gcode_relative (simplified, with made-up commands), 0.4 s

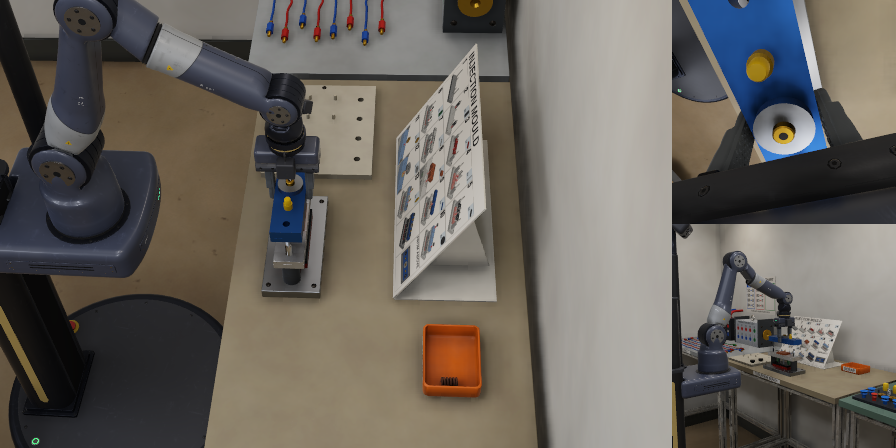R 471 -25 175, 0 -1 -100, 100 2 0, 56. Base. Camera 698 -1220 1523, -8 64 -77, 100 8 -4

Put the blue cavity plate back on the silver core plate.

G91 G1 X-2.5 Y6.6 Z-13.8 A0.0 B0.0 C0.0 S44.8
